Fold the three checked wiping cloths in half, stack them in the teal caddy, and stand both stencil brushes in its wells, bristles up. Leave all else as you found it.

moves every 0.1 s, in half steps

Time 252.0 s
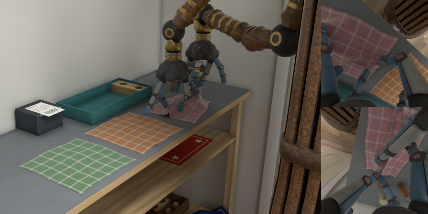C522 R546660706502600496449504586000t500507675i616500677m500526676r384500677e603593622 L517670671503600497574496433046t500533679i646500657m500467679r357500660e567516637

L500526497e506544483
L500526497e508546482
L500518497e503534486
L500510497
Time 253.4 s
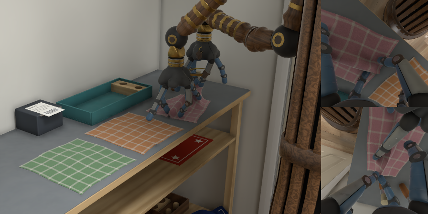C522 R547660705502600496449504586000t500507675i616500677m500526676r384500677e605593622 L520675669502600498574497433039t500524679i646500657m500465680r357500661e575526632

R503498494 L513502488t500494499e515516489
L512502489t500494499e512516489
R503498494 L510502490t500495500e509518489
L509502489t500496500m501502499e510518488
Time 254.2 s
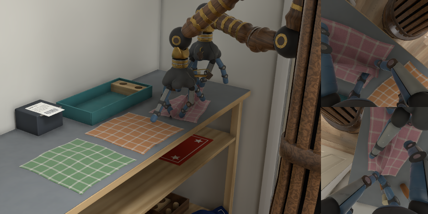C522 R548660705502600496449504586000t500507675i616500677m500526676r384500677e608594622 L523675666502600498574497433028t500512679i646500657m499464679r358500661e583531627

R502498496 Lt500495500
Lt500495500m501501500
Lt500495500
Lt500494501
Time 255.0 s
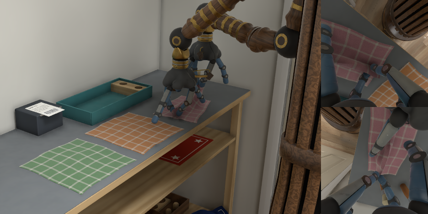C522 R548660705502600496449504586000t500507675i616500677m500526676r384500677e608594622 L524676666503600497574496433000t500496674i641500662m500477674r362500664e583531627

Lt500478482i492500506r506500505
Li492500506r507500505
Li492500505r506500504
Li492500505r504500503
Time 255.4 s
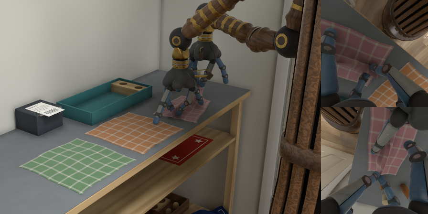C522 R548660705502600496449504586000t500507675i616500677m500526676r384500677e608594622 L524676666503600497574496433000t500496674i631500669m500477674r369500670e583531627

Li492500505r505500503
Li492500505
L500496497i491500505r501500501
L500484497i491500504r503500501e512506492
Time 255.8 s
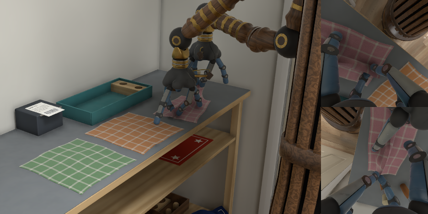C522 R548660705502600496449504586000t500507675i616500677m500526676r385500677e608594622 L523675666503600497574496433000t500496674i621500674m500477674r372500672e583531627

L500468497i493500503e524504488
L500456497r502500501
R502500496 L500448497r505500502e514462512
L500448497r505500503e509456516
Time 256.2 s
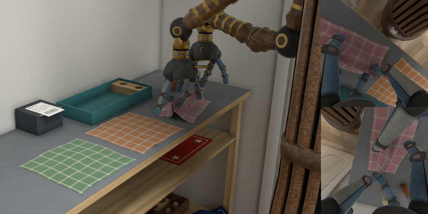C522 R548660705502600496449504586000t500507675i616500677m500526676r385500677e608594622 L524665666503600498574496433000t500496674i616500676m500477674r378500674e588527626

L500452497i499500501e511464512
L500470497r504500502
Lr502500500
hold
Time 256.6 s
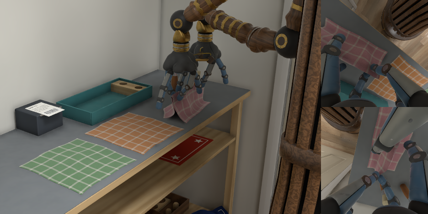C522 R548660705502600496449504586000t500507675i616500677m500526676r385500677e608594622 L524660666503600498574496433000t500496674i616500677m500477674r383500676e591522628

Lr502500500
Lr502500501
hold
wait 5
R486474505 L486474508e482476516
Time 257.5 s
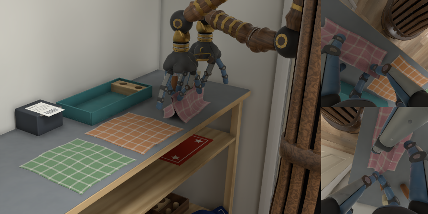C522 R548660705502600496449504586000t500507675i616500677m500526676r385500677e608594622 L523660666503600497574496433000t500496674i616500677m500477674r384500677e590522628

R473448515 L472450517e478458523
R461432523 L459432524e475458523
R454424527 L454424524e477460522
R452418528 L451418526e474458522
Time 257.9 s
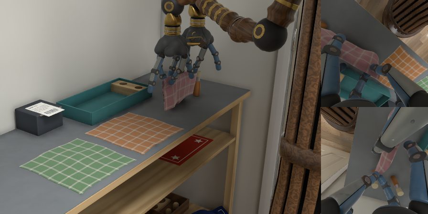C522 R539645711501600496449504586000t500507675i616500677m500526676r385500677e590589622 L514645672503600498574496433000t500496674i616500677m500477674r385500677e586512633

R450420522 L451422524e470462520
R436432505507500502500 L439434505501500504500e471474516
R423450482510500505500 L424452480504500510500e476484512
R419472460511498506500 L415474456505500512500e477498508
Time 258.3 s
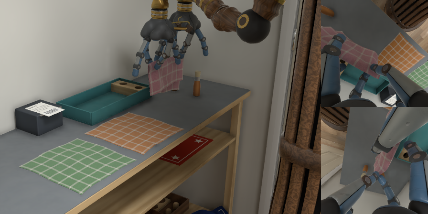C522 R524632711499600500449500586000t500507675i616500677m500526676r385500677e576583622 L499632672499600500574501433000t500496674i616500677m500477674r385500677e582505636

R420490449514498506500 L413490444505500514500e473512506
R416498450515500508500 L410498444506500516500e473520503
R411498454514500509500 L407498450506500516500e467524503
R408498463515498510500 L404500461506500516500e462528503
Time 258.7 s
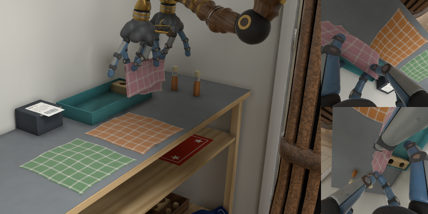C522 R504631701494599510449488585000t500507675i616500677m500526676r385500677e575582615 L479632661488599504573512433000t500496674i616500677m500477674r385500677e576508637

R403500472515498510500 L402500474508500517500e456530503
R406504481515498510500 L400504481506498519500e452532501
R411508487515498510500 L407508488506498519500
R434524490514500509500 L430524492508500514500
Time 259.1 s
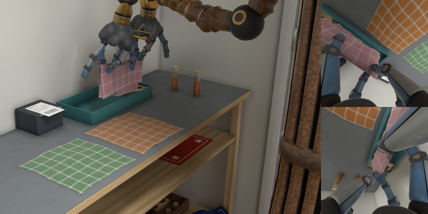C522 R484633698487597521449476582000t500507675i616500677m500526676r385500677e569578612 L457634658476597509571524434000t500496674i616500677m500477674r384500677e566515638

R458540493512500508500 L456540494508500512500
R483552494510500507500 L482552495505500509500
R499558496507500507500t500524482 L497558494504502507500e489544485
R506560497505498506500 L506560497505502506500e491544484
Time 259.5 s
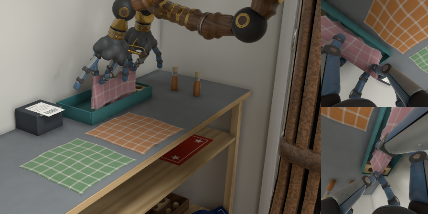C522 R480645697484595527450469581000t500507675i616500677m500526677r385500677e571579612 L452645658471595512570530434000t500495674i616500677m500477674r384500677e562524635

R506560500504498504500 L504560499504500504500e489544483
R494554508500500500500 L491552505500500500500e468532489
R480544516494500497500 L478540515497500494500e442518496
R468532521489500494500 L468530521493498490500e424508500
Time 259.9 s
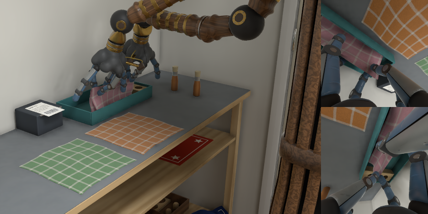C522 R478655699484595526450470581000t500508675i616500677m500526677r385500677e569578615 L451655659472595512570529435000t500495674i616500677m500477674r384500677e556531633

R464526523488500492500 L462522524492498488500e412506500
R461518525488500492500t500524481 L461516525491500487500e405506495
R464514526488500492500 L462512524489500488500e401502491
R465508524488500492500 L465506521490498490500e400500489
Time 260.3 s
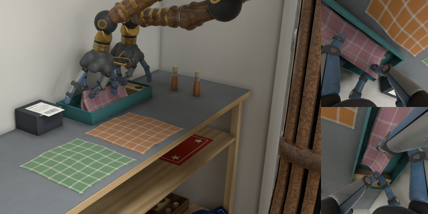C522 R468662706491599515448483584000t500508675i616500677m500526676r385500677e554567628 L441661666481598502573515433000t500496674i616500677m500477674r384500677e537532632

R467504523489500494500 L471504519493498490500e413504483
R481500515 L484500509e445508485
R503496497500500500500 L503496497500500500500
hold
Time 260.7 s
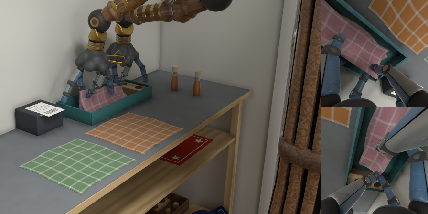C522 R465662707494599512447487584000t500507675i616500677m500526676r385500677e548560636 L438660668484599500574512434000t500496674i616500677m500477674r385500677e529531631

hold
hold
hold
hold
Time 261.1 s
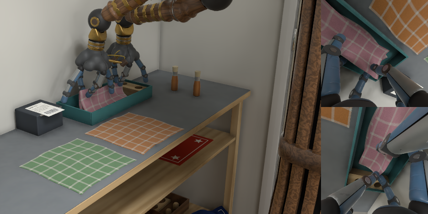C522 R465663708494599512448487584000t500507675i616500677m500526676r385500677e548560637 L439661668484599500574512434000t500496674i616500677m500477674r385500677e528531631

hold
hold
hold
hold
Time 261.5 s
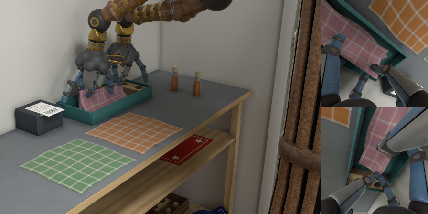C522 R465662708494599512448487584000t500507675i616500677m500526676r385500677e548560636 L439661668484599500574512434000t500496674i616500677m500477674r385500677e528531631

hold
hold
hold
hold
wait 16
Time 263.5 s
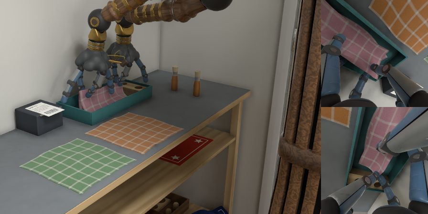C522 R465663708494599512448487584000t500507675i616500677m500526676r385500677e548560636 L439661668484599500574512434000t500496674i616500677m500477674r385500677e528531631

hold
hold
hold
hold
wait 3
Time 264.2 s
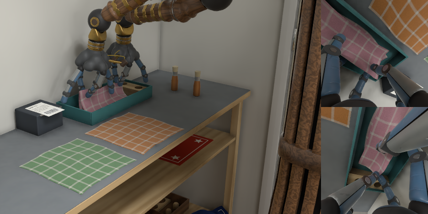C522 R465663708494599512448487584000t500507675i616500677m500526676r385500677e548560636 L439661668484599500574512434000t500496674i616500677m500477674r385500677e528531631

hold
hold
hold
hold
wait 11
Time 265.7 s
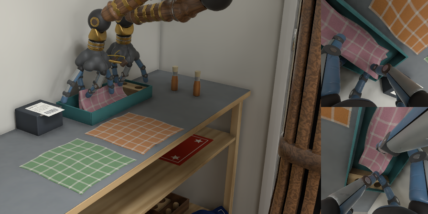C522 R465663708494599512448487584000t500507675i616500677m500526676r385500677e548560636 L439661668484599500574512434000t500496674i616500677m500477674r385500677e528531631

hold
hold
hold
hold
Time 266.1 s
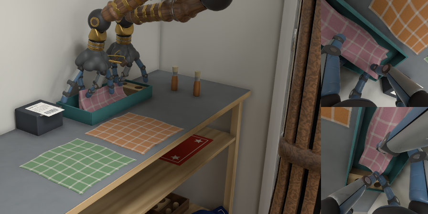C522 R465663708494599512448487584000t500507675i616500677m500526676r385500677e548560636 L439661668484599500574512434000t500496674i616500677m500477674r385500677e528531631

hold
hold
hold
hold
hold
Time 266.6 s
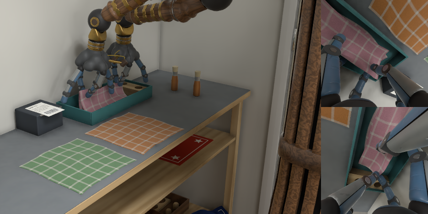C522 R465663708494599512448487584000t500507675i616500677m500526676r385500677e548560636 L439661668484599500574512434000t500496674i616500677m500477674r385500677e528531631

hold
hold
hold
hold
hold
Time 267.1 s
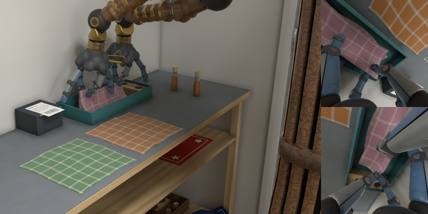C522 R465663708494599512448487584000t500507675i616500677m500526676r385500677e548560636 L439661668484599500574512434000t500496674i616500677m500477674r385500677e528531631

hold
hold
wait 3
Re504500519
Re512506524
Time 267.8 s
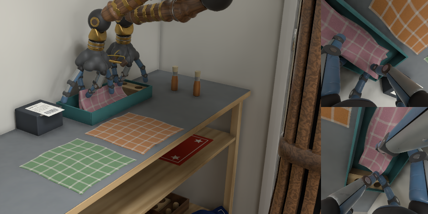C522 R465662707493599512447486584000t500507675i616500677m500526676r385500677e549561637 L439661668484599500574512434000t500496674i616500677m500477674r385500677e529531631

Re513506529
Re512504527
Re509502527
Re509502527
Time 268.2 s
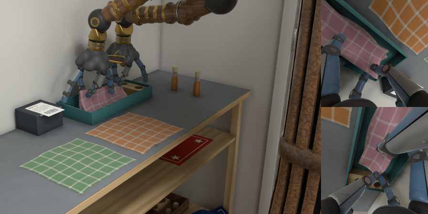C522 R465662707494599512447486584000t500507675i616500677m500526676r385500677e552564640 L439661668484599500574512434000t500496674i616500677m500477674r385500677e529531631

Re507500529
Re507498529
Re507498529
Re506496527
